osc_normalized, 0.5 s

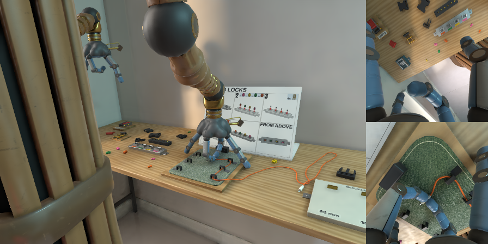R 500 -216 14, 1 4 -100, -97 25 0, 0, tips 0 -10 163, 138 0 165, 0 10 163, -133 0 168. L 578 341 344, 0 0 -100, 0 -100 0, 195, tips 0 110 179, 144 0 159, 0 -110 179, 26 0 114. Base. Camera -325 -431 419, 89 36 -27, 36 -93 -8

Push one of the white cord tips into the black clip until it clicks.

[0.005, -0.011, 0.059, -0.001, 0.004, -0.066, 1.00, 0.000, 0.000, 0.000, -0.037, 0.002, 0.021, 0.000, 0.000, 0.000, 0.000, 0.000, 0.000, 0.000, 0.000, 0.000, 0.000, 0.000, 0.000, -1.00, 0.000, 0.000, 0.000, 0.000, 0.000, 0.000, 0.000, 0.000, 0.000, 0.000, 0.000, 0.000, 0.000, 0.000, 0.000]
